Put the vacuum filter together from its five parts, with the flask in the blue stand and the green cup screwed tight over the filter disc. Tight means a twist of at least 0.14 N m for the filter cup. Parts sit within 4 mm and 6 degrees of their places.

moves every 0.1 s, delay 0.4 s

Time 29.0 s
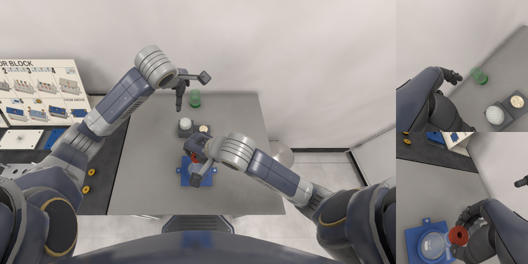C560 R499635304500600500429500570030t515523624i524568626m506567625r490543556l478542551e583622263 L487611351500600500483500401096t515512623i523394624m506394625r490460566l479461559e421601298 E500560

R500507498
R500505499
R500503499
hold
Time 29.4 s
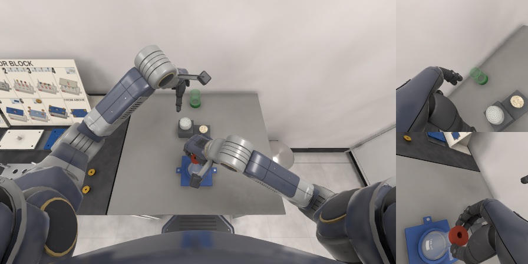C560 R499640304500600500429500570030t515523624i524568626m506567625r490543556l478542551e585621262 L487611351500600500483500401096t515512623i523394624m506394625r490460566l479461559e421601298 E500560

hold
Rt501508498i500496499m500497499
Rt500503500i500498500m500499500
Rt500499500i500501500m500501500
